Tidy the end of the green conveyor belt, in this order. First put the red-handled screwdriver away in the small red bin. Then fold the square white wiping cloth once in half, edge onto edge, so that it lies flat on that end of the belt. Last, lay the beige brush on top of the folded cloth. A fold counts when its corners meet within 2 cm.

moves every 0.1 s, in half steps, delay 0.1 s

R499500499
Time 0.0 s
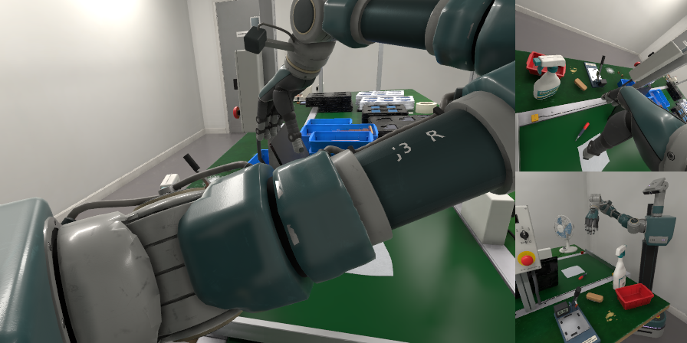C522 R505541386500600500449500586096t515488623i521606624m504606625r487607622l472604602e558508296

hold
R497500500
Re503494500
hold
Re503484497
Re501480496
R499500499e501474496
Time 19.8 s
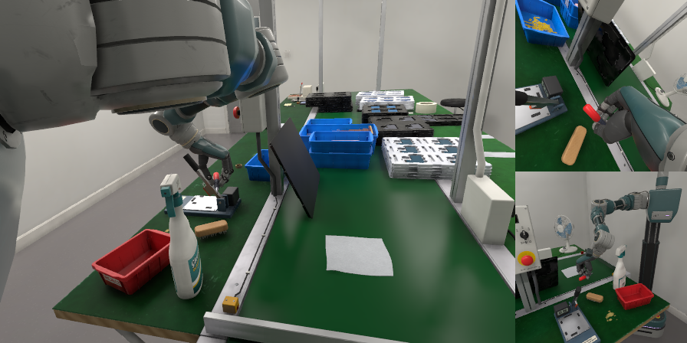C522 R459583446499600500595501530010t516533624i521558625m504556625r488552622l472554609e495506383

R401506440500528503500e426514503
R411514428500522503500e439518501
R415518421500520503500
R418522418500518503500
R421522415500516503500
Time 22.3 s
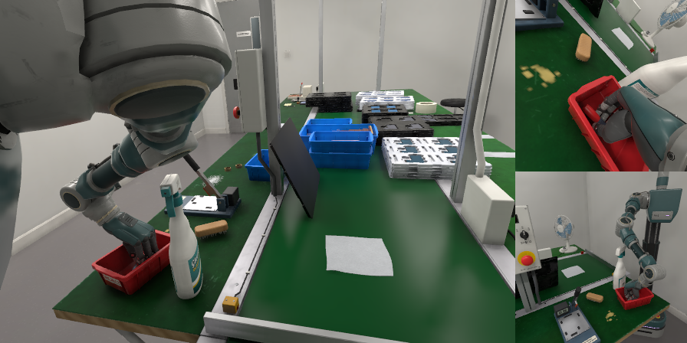C522 R415619409495600500600505496010t515532624i521558626m505556625r488552622l472554609e455531374

Rt500499500i500501500m500501500r500502500l500502500
Rt500498500i500502500m500502500r500503500l500503500
Rt500498500i500503500m500503500r500503500l500503500
Rt500495500i500508500m500507500r500507500l500507500
Ri500509500m500508501r500508499l500511500
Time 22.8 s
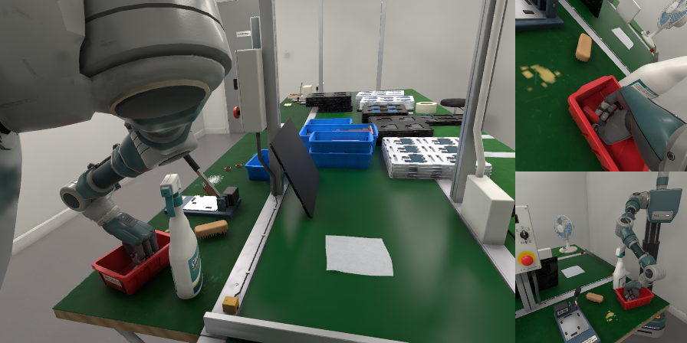C522 R415619409495600500600505496016t515529624i521561626m505559624r488555622l472557609e455531374

Rt500499500i500507500r500508499l500510500
Ri499504500r500507500l500507500
Ri499501500
hold
hold
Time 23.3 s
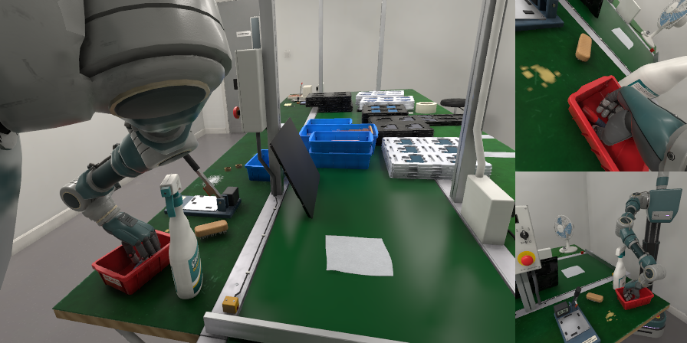C522 R415619409495600500600505496025t515527624i521568625m504566625r488566622l472569609e455531374

R500472497i500499500
R500442497
R499416499i501498500
R500408497
R503402503e528446523
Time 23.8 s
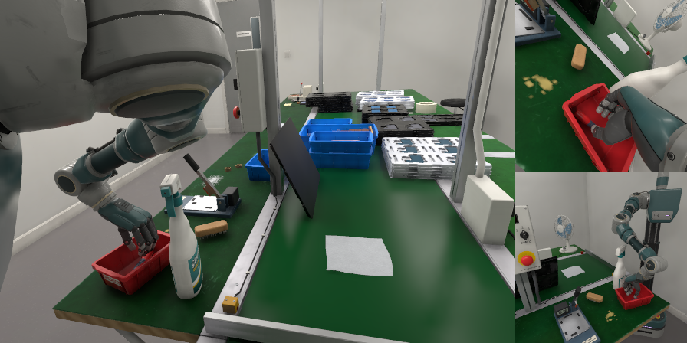C522 R415607409495600500600505496025t515527624i521567625m504566625r488566622l472569609e459526377

R511404511500498500500
R527414533501496499500
R544428550500492497500
R561450569500490497500
R569468581499488499500
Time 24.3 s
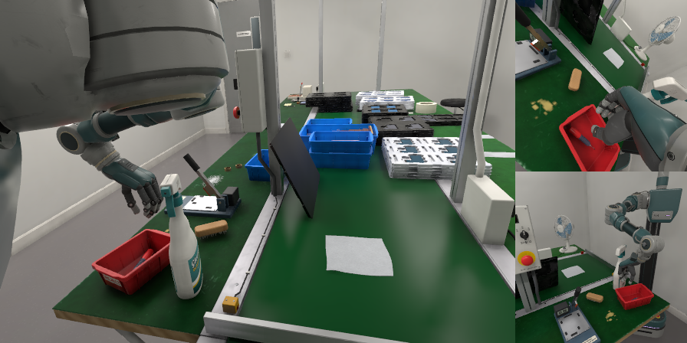C522 R422585417496600501600504500024t515527624i521566625m504566625r488566622l472569609e468513383

R575480586500488497500e524478507
R576482585501486496500t500499500i500501500m500501500r500501500
R580484578503484497500
R592486567501480499500t500498500i500502500m500503500r500502500l500502500
R603492550501476499500r500502500
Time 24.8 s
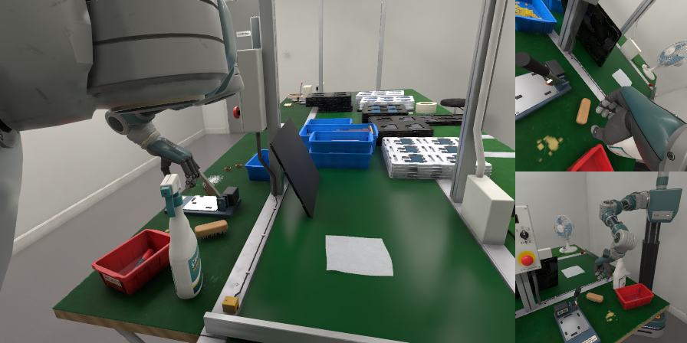C522 R441581439498600500599502513026t515526624i521567625m504567625r488567622l472569609e477508384

R610496534503472497500t500498500i500502500m500503500r500503500l500503500e591484495
R613502512503468497500t500497500i500503500m500502500r500503500l500503500e608482486
R616506495501464499500m500502500e615480479
R615510479501464499500t500496500i500504500m500504500r500504500l500504500
R610514466503464500500t500498500i500502500m500502500r500502500l500502500
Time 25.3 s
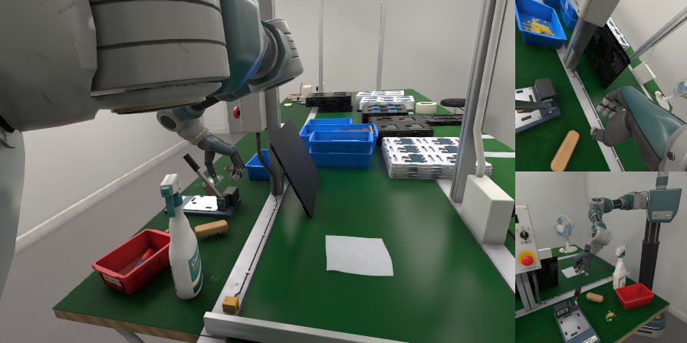C522 R471581445500600500592500540033t515523624i521571625m504571625r488571622l472573609e502504382

R608518455501464501500t500495500i500504500m500505500r500505500l500505500
R608518449500464500500t500498500i500502500m500502500r500502500l500502500
R605518447500464500500t500494500i499505500m500505500r500505500l500505500
R603518448500462500500t500498500i499502500m500501500r500501500l500501500
R603518448500462500500t500494500i500506500m500506500r500506500l500506500
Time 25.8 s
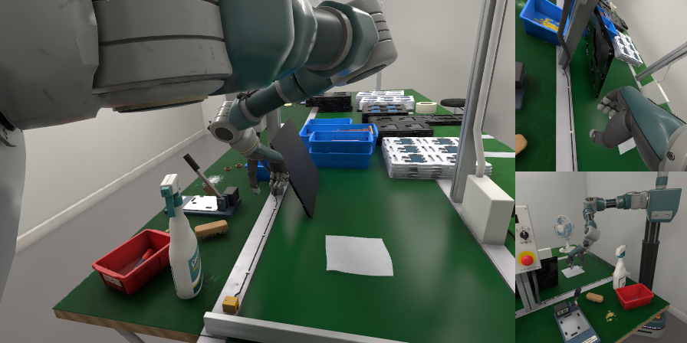C522 R498586434500600500574500567044t515518624i521576625m504576625r488577622l472579610e532501367

R605518447500464500500t500498500i500502500m500502500r500502500l500502500
R605518447501464501500t500494500i500506500m500506500r500506500l501505500
R605518447501464501500t500498500i500501500m500501500r500501500l500501500
R605518447501464499500t500493500i500506500m500506500r500506500l501503500e553486408
R603520448501464499500t500498500i500502500m500502500r500502500l500502500
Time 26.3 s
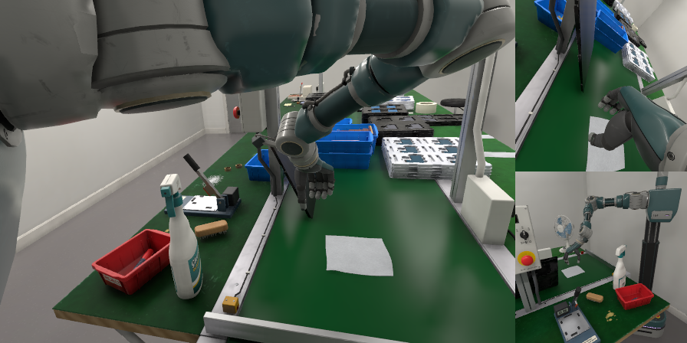C522 R525591421499600500548500588054t515512624i521581625m504581625r488582622l472583610e553498343

R601532451501466501500t500494500i500507500m500507500r500507500l501504500e533488431
R593546455501468501500t500498500i500502500m500502500r500502500l500503500e518492459
R572570465503476500500t500495500i500505500m500505500r500505500l500504499
R548586475501482499500l499504499
R521580487e479520549
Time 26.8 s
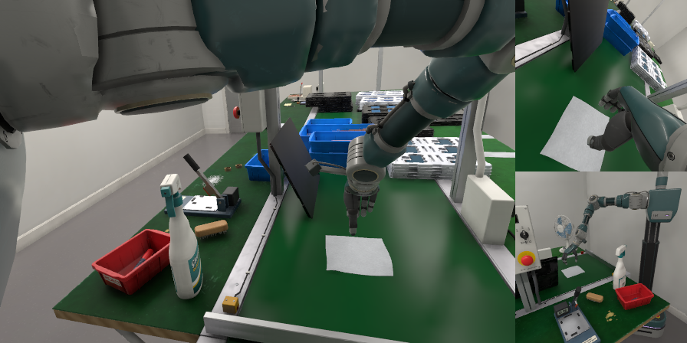C522 R548604410500600501523500597067t515506624i521588626m504588626r488588622l473589609e560496329

R507558496e474516551
R500530497500500500500
hold
R497498497
hold
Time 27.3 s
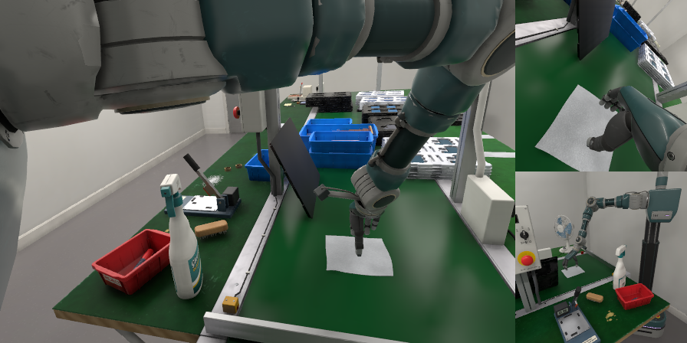C522 R550615409500600500520500598070t515505624i521589626m504589626r488590622l472592608e556499337

hold
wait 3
R499494501
hold
hold
hold
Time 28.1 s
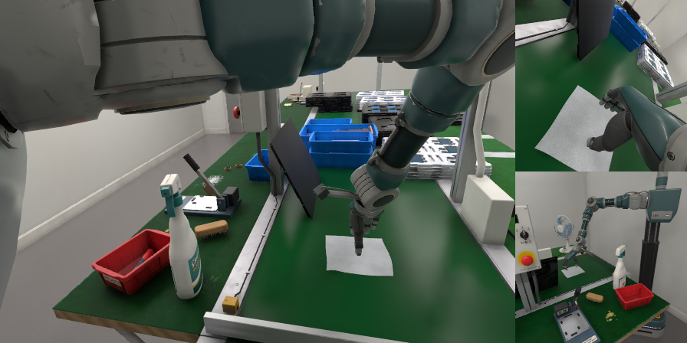C522 R550615410500600500520500598070t515505624i521589626m504589626r488590622l472592608e556499338

R496508496
R494516494501498499500
R494518494501496499500
R494516494
hold
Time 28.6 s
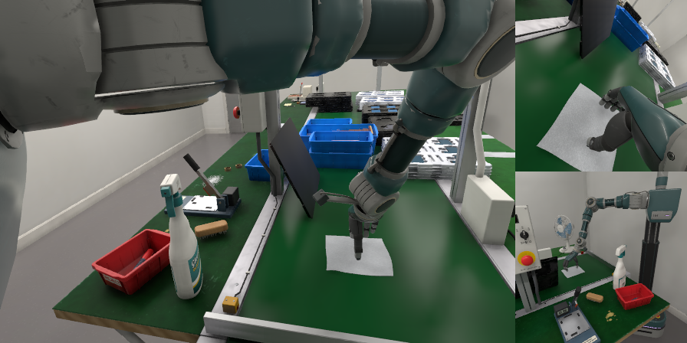C522 R550618409500600501519499598070t515505624i521589626m504589626r488590622l472592608e555500340

hold
R499496499
hold
hold
hold
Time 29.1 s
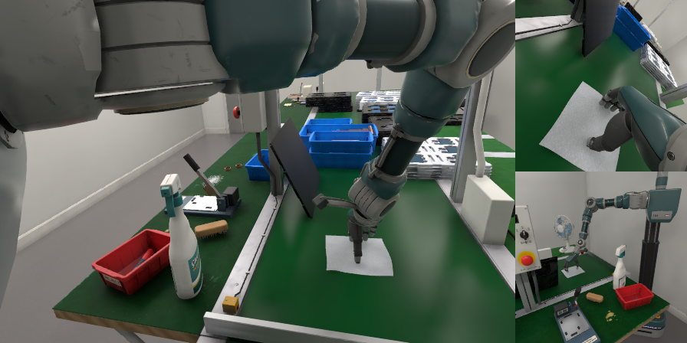C522 R549619409500600500518500598070t515505624i521589626m504589626r488590622l472592608e554500342

R497498497
hold
R499500499
R499500499
R499502499
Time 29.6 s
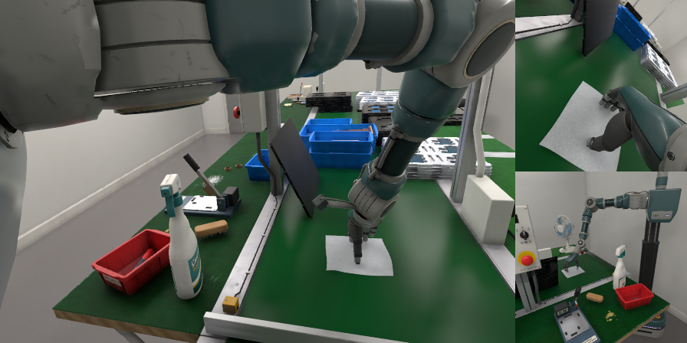C522 R549620409500600500518500598070t515505624i521589626m504589626r488590622l472592608e553500343

hold
R497500497
R497500497
hold
Rt501503500i500498500m500498500r500498500l501497501
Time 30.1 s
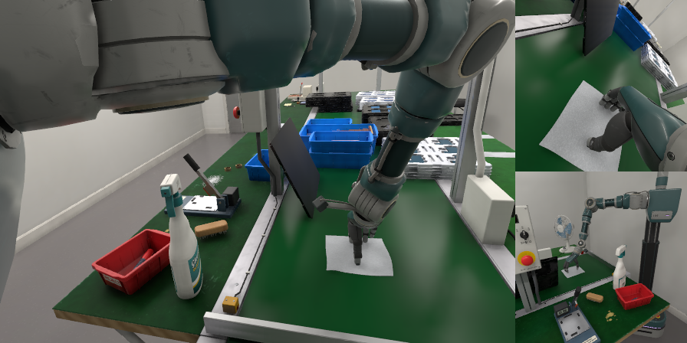C522 R549621409500600501518499598070t514504624i521589626m504589625r488590622l472592608e552500344

Rt501504500i500499500m500499500r500494500l501494501
Rt501509500i500496500m500498500
Rt501512500i500495500m500497500
Rm500496500r500498500l499499500
Rt501512500i500496500m500495500r500497500l499498500
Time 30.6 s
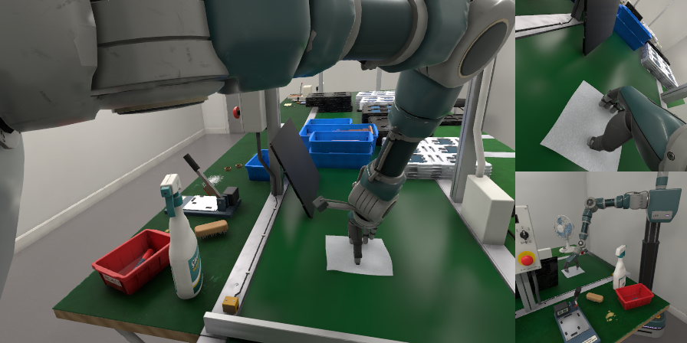C522 R549621408500600500518500598064t515507624i521585626m504588625r488584622l473586609e552500345

R499498499t501511500i500496500m500495500r500496500l500497500
R499498499500498500500t501511500i500496500m500495500l500497500
Rt500510499i500496500m500495500r500496500l500496500
R497496497t500510499i500496500m500495500r500496500l500496500
R497496497500500500500t500509499i500496500m500495500r500496500l500496500
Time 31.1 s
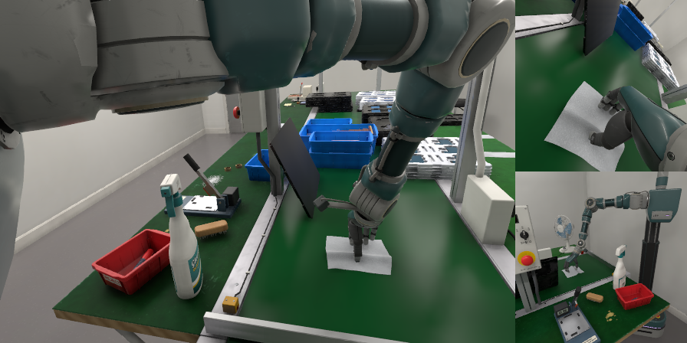C522 R550621409500600500517500598049t515517624i521580626m504582625r488579622l472581610e552500344

R496498496t500507499i500495499m500494499r500495500l500496500
R496498496t500505499i500494499m500494499r500495500l500495500
Rt500505500m500495500r500495500l500495500
R497498497t500502500
Rt500499500m500498500r500497500l500497500
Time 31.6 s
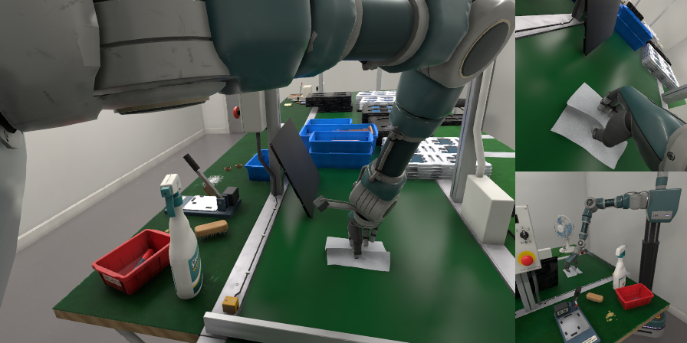C522 R549621408500600500517500598033t515527623i521574625m504575625r488572622l472574609e553500344

R497500497t500498500m500498500r500497500l500497500
Rt500497501
Rt500497501i500500501
Rm500499501
Rt500496501
Rr500501500l500501500
R499500496t500498501i500498500m500498500r500502500l500502500
R499498496t500501500m500499500r500499500l500499500
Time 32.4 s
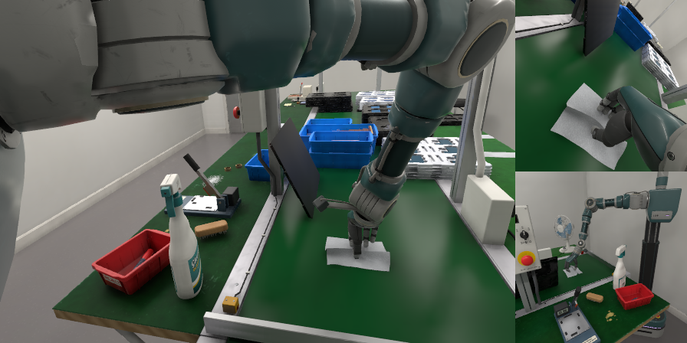C522 R549621409500600500517500598033t515525624i521572625m504573625r488569622l472571609e552500345

Rt500505499i500496499
Rt500508498i500495499m500498499r500497500l500497500
R497500497t500507499
Rm500498500
Rt500500501r500499500l500499500
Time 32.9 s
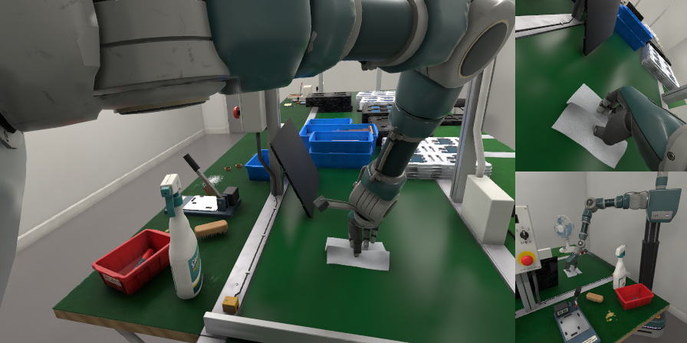C522 R550621409500600500517500598022t516532622i521568624m504571624r488567622l472569610e552501345

Rt500498501r500498500l500498500
Rt500497501i500500501
Rr500498500l500498500
Rt500496501
Rm500499500
Rr500499500l500499500
Rt500497500r500501500l500501500
Rt500494501i500503500m500501501r500505500l500505500
R499500496500500500500t499491501i500505500m500503501r500509500l500508500
Rt499492501i501506500l500508500
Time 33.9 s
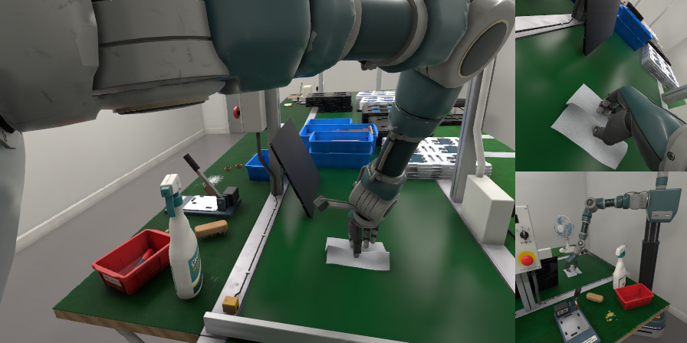C522 R549621409500600500517500598025t515529624i521568625m504570625r488567622l472569610e552501345

Rt499490501i501505500m500504500
Rt500490501i501504500
Rt500489501m499504501
Rt500489501m499503501r500501500
R497498497t500484501i500506501m499507501r500505500l500504500
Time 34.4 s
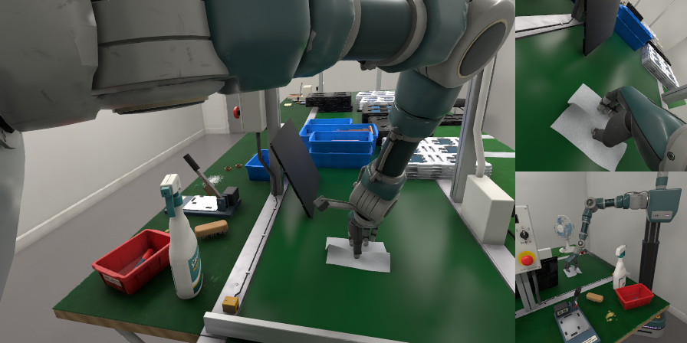C522 R550621409500600500517500598034t515524624i522573625m504573625r488573622l472575610e552501345

Rt500485501i499506501m500508501
Rt500486501m500508501
Rt500490500m500506500l500502500
R497498497t500490500i500507500m500508500r500504500l500505500
Rm500508500
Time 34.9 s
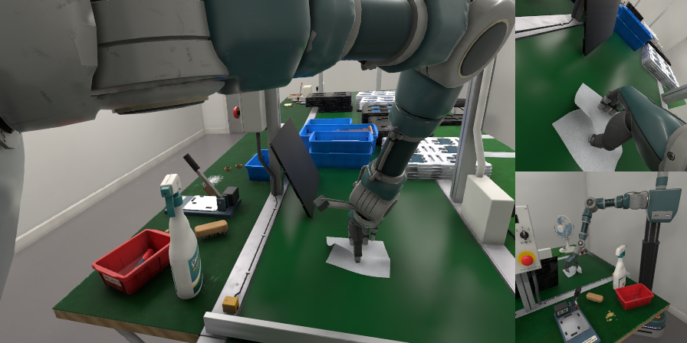C522 R550621409500600500517500598055t515510624i521578626m504580625r488578622l472580610e552501345

Ri500506499
Rt500502500i500499500m500501500r500498500l500498499
Rt501509500i500494500m500497500r500495500l500494500
Rt501514500i500491500m500495500
hold
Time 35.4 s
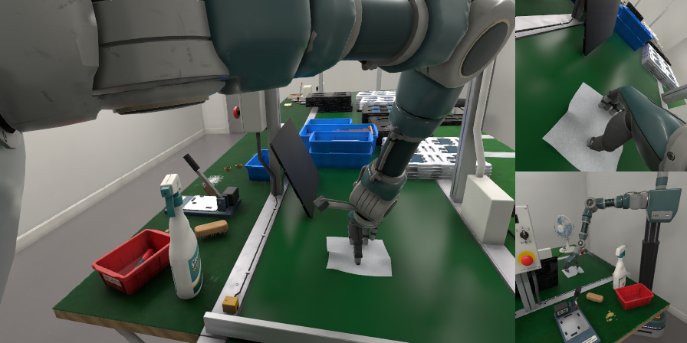C522 R550621409500600500517500598061t515506624i521581626m504584625r488578622l472580609e552500344

Rt500511499i500494499r500498500
Rt500509499i500495499m500496500r500497500l500497500
Rm500496500r500496500l500496500
Rt500504500m500496500r500495500l500495500
Rt500502500m500496500l500496500
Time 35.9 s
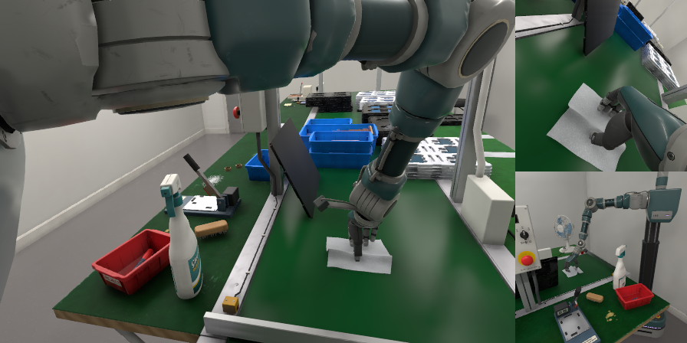C522 R550621409500600500517500598044t515517624i521572624m504578625r488573622l472575610e552500344

Rt500501500r500497500
Ri500499501r500498500l500498500
Rr500498500
hold
Rt500498501i500504501m500502501r500504500l500503501
Rt500492501i500511501m500509501r500513500l500513501
Rt500489500i500517500m500513500r500516500l500519499
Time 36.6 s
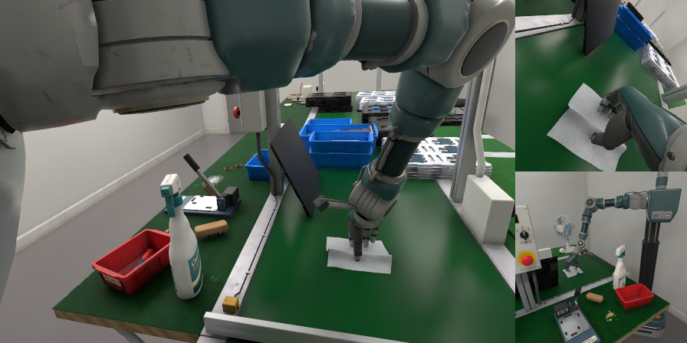C522 R549621409500600500517500598042t515516624i521571625m504575625r488569622l472572610e552500344

Rt500488500i500517500m500513500r500514500l501514498
Rt500489500i501514499m500510500r500510499l501507498
Rt501492500i501507499m501507500l501503499
Rt501493500i500501500m501506500
Rt501492499i500499500m501507500r500503500l500503499
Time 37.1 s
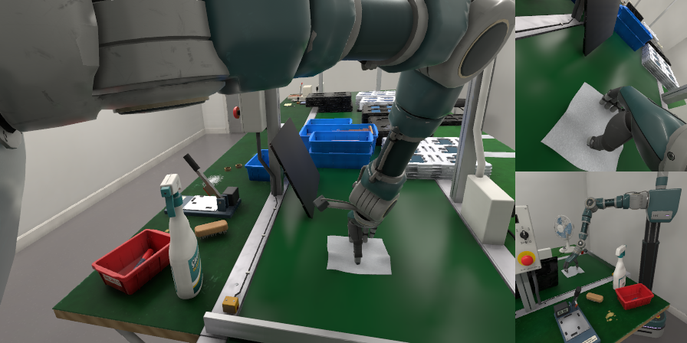C522 R550621409500600500517500598070t515506625i521592625m504589625r488588621l473590609e552500344

Rt501490499i500501500m500507500r500504500l500503499
Rt501490499i500502500m500507500r500504500
Rt500495500i500505500m500509500r500505500l500504498
Rt499501500
Ri500502500
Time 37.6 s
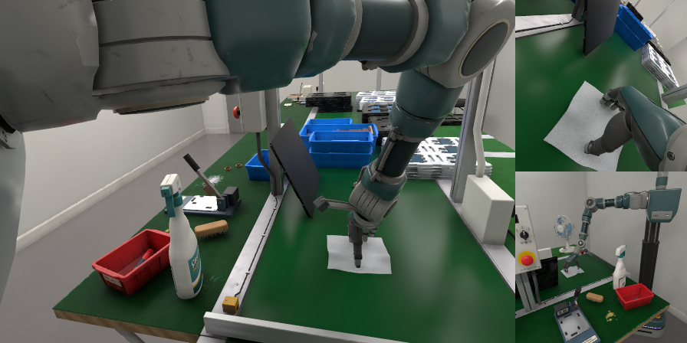C522 R550621409500600500517500598086t516495624i521594625m504597625r488594621l473594607e552501344

R499498499t499503500m499504500l499503499
Rm499502500
Rt500502501m499501501
Rm500500501
Rt500502501m500499501
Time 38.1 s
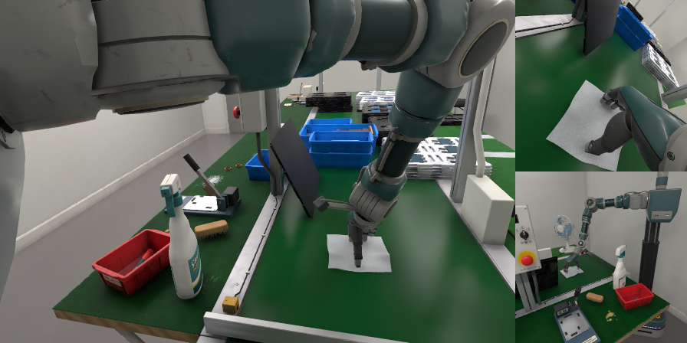C522 R549621408500600500517500598086t515497624i521596625m504600625r488596621l472597606e552501345

R499496499t500503500i500499500r500499500l500499500
R499486499500508500500t500502500r500497500l500497501
R499476501500516500500t500506501i500496501m500498500r500496500
R499474501500532500500t500510501i500494501m500496500r500496500l500497501
R499482499497546500500t500506501i500496501m500497500
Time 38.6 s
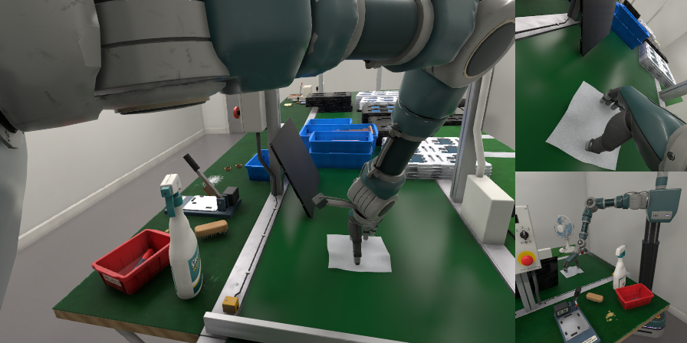C522 R550619409500600500523500597082t515500625i521594626m504599626r488593621l472594607e554500342

R499490499497554500500t500500499i500498499m500497500r500497500l500497501
R499494499500556500500t500498499m500494500r500496500l500496502
R499496499500558500500t500499499i500499499m500490500r500496500
R499496499500558500500t500503500i500495500m500494500r500495500l500495501
R499496499499556499500t500504500i500494500m500495500r500496500
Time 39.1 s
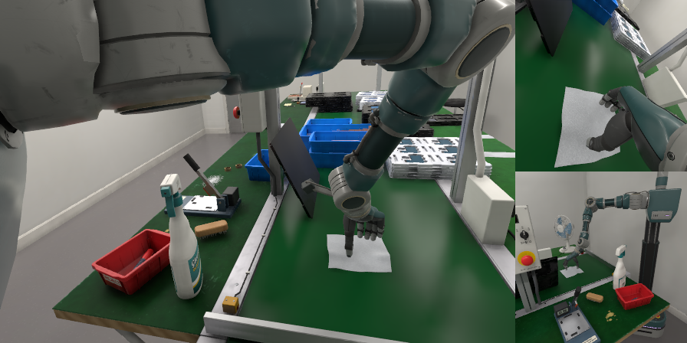C522 R550616409499600500564500577071t515504625i521590625m504591626r488588621l472590609e552500344

R500496500499556499500t500504500m500495500r500495500l500496500
R499496501500556500500t500503500i500495500r500496500l500497500
R499496499500558500500t500505500i500495500m500495500r500495500l500496500
R499496499500558500500t500504500i500495500m500495500r500495500l500496500
R499498499499556499500t500506500i500495500m500495500r500495500l500496500e477526523
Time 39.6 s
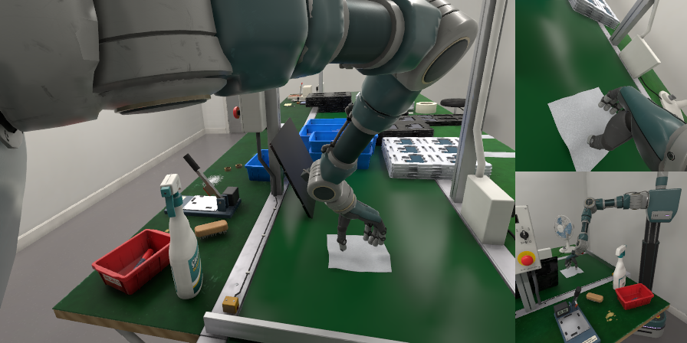C522 R550616410499600500593500536058t515509625i521581625m504583626r488581621l472583610e547502352

R500498500499554499500i500495500m500495500r500496500l500496500
R501498496497552500500t500504500i500495500m500495500r500496500l500496500
R499494501500544500500t500504500i500496500m500495500l500496500
R499498499500532500500t500504500l500498500
R499498499500516500500t500501500i499500500m500499500
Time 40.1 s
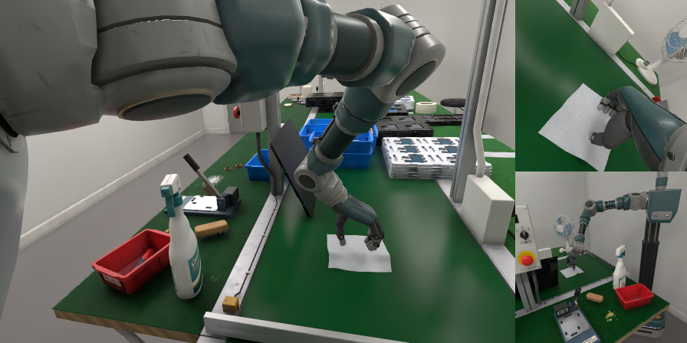C522 R550615410500600500599500490044t515516625i521574625m504575626r488575621l472577609e542506358

Rt500505499i500497499m500498499
Rt500502500i500500501m500500499
Rt500503500i500499500m500499500
Rt499500500i500501500m500501500
hold
R500498497
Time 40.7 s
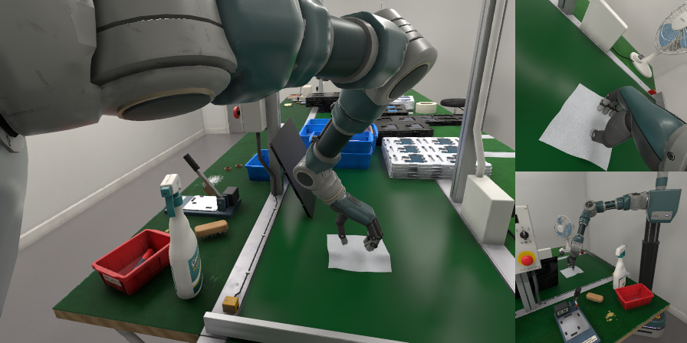C522 R550615410500600500598500482037t515521624i521572625m504573625r488574621l472576609e541507359

R501500496
Rt501500500
hold
hold
R496498482
R493500465501502499500
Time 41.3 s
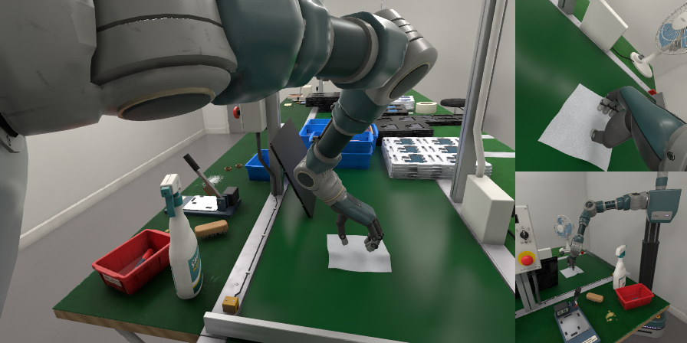C522 R550616410500600500598500483038t515520624i521573625m504574625r488574621l472576609e541507359

R492506449
R490512448
R492518460
R494522480
R496516493
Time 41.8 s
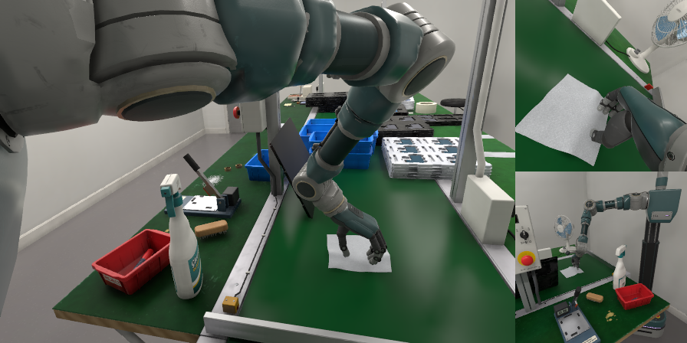C522 R549618400500600500598500482038t515520624i521573625m504574625r488574621l472576609e544506356

R499506496
hold
hold
hold
R499500499
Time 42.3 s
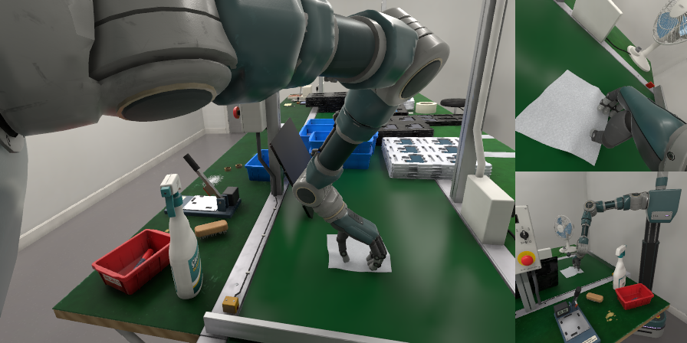C522 R548620399500600500598500482038t515520624i521573625m504574625r488574621l472576609e543507356

hold
R499502499
R499502493
R497502486
R497502480t499500500
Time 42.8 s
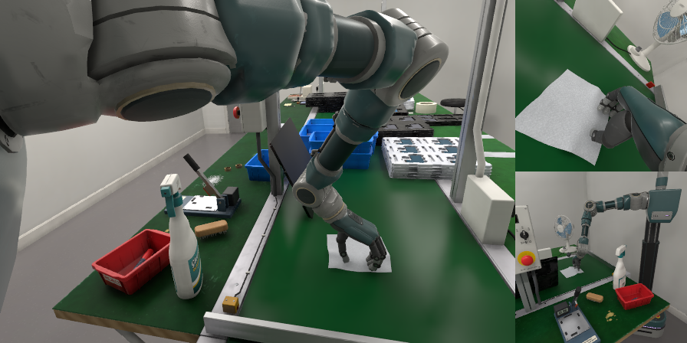C522 R548621399500600500598500482038t516520624i521573625m504574625r488574621l472576609e543507357

R497502477
R496502476m500500501
R496502476t497500500
R496502482m499500501
R497502489
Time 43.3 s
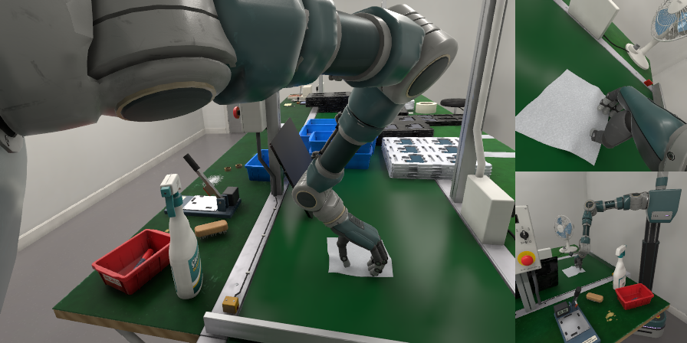C522 R548621395500600501598500482037t515521624i521573625m504573625r488574621l472576609e544506355

R499502493
Rt499499501
hold
R500490500
R500478503m500502501
R503474520499498499500m500501500
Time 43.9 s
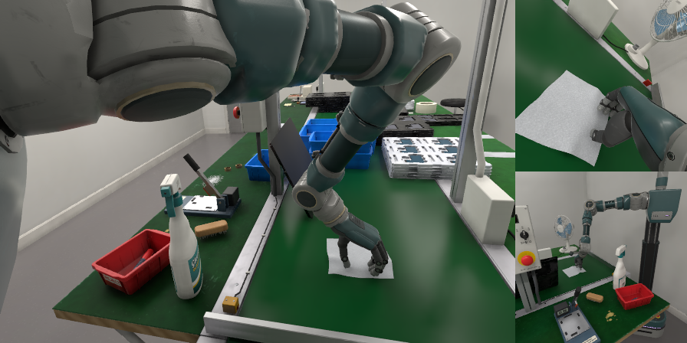C522 R548620395500600500598500482038t514520625i521573625m503573626r488574621l472576609e545506354

R507484541t501501499
R507494552
R506498545
R504498527m501499500
hold
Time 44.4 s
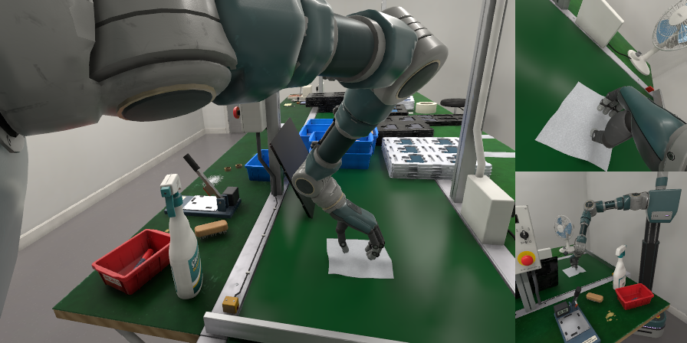C522 R549617405501600499598499483038t515521624i521573625m503574626r488574621l472576609e543506357

R501498499
R500498497
hold
R499502496
R499510490501500501500
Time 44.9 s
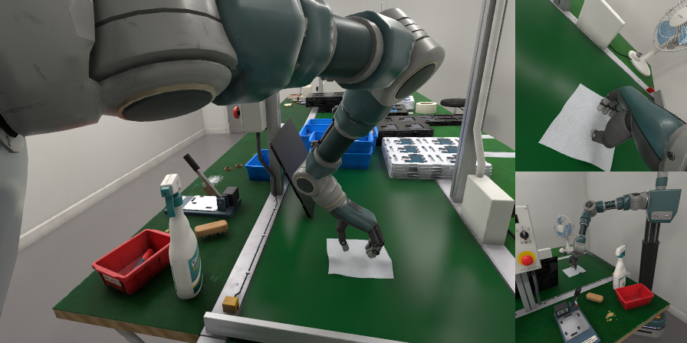C522 R550617406501600500598499482037t515521624i521573625m504573626r488574621l472576609e542507357

R500512489
R500508492
hold
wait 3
R499500496
R500502497
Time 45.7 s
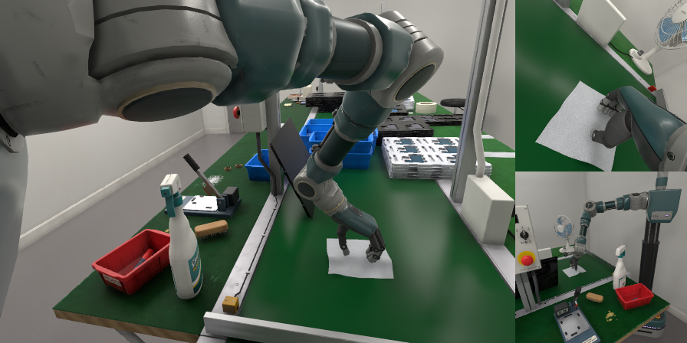C522 R550619404500600500598500482037t515521624i521573625m504573626r488574621l472576609e542507357

R500504497
R499504499
hold
R500502497
R500502497
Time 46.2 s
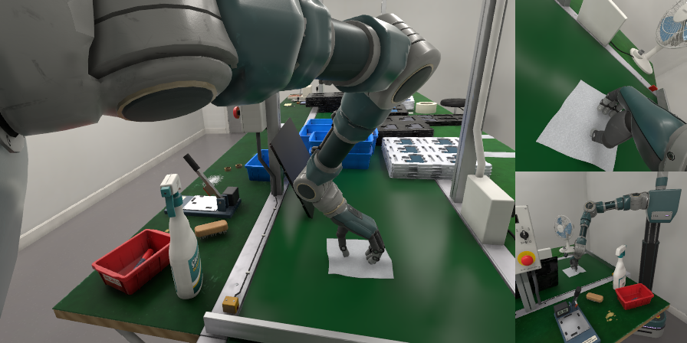C522 R549620404500600500598500483037t515521624i521573625m504573626r488574621l472576609e541508358

R500504497
hold
Rr500496500l500496500
Rt500505500i500498500m500499500r500494500l500494500
Rt501510499i500496500m500497500
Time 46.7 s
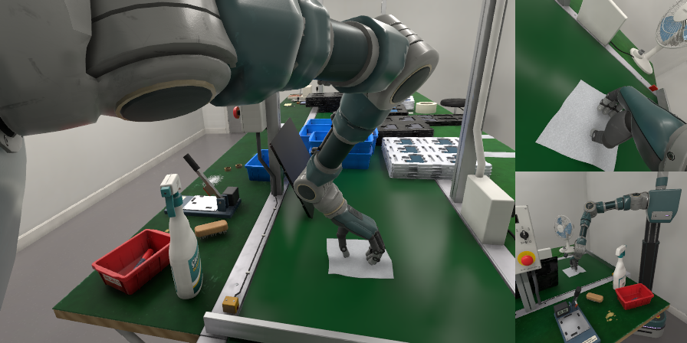C522 R550621404500600500598500482037t515521624i521573625m504572625r488574621l472575609e541508358

hold
Rt501509498i500496499m500496499r500497500l500498500
Rt500506499i500496500m500496500r500497500l500497500
R497502497t500504499r500496500l500496500
Ri500497500m500497500
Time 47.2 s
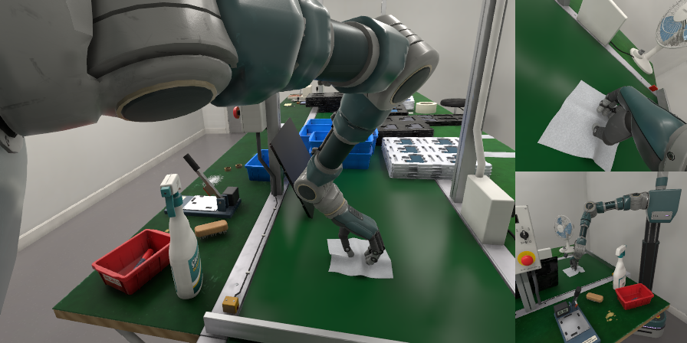C522 R550621404500600500598500482023t516531623i521568625m505569625r488567621l472569609e541508358

R499498499500500500500t500503499i500496499m500497499r500497500l500497500
Rt500503500
Rm500498500
Ri500498500r500499500l500499500
Rt500502500i500498500m500498500r500498500l500498500
